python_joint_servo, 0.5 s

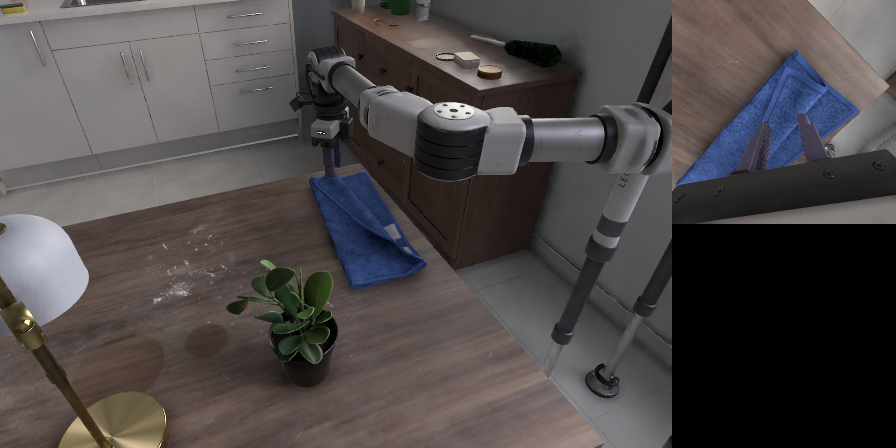R joints 13 91 88 75 89 93 132, 630 -471 832, -1 1 -100, -63 -77 0, 34. Torso joints 558. Camera 914 356 1321, -26 -76 -60, -94 35 -3
arm.servo_j([0.226, 1.580, 1.538, 1.306, 1.560, 1.616, 2.297])
arm.gripper.move(0.034)
torso.move(0.558)

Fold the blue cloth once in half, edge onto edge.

arm.servo_j([0.383, 1.575, 1.552, 1.081, 1.573, 1.595, 2.333])
